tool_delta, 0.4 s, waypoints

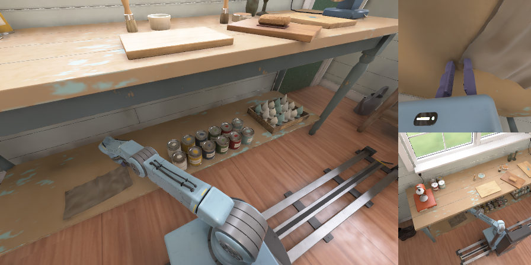R -472 800 529, 1 100 7, -31 7 -95, 19. Base. Camera 1015, 0 70 71, 100 0 0

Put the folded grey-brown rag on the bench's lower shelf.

R503516475497501501516 B500500500
